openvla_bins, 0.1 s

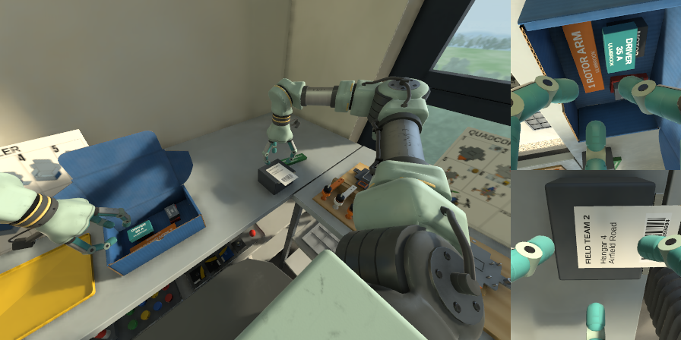R 85 -51 683, 0 75 67, 14 66 -74, 75, tips 0 -45 147, 39 23 147, -39 23 147. L -372 159 453, 22 51 83, -86 -31 42, 39, tips 0 29 145, 21 -12 145, -25 -14 145. Base. Head -38 42. Camera 1412, 0 -74 -67

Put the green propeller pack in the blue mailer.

141 121 144 128 120 121 135 128 128 128 128 128 128 128 128 128 113 127 122 136 131 98 67 128 126 127 125 129 127 131 129 127 128 128 128 128 128
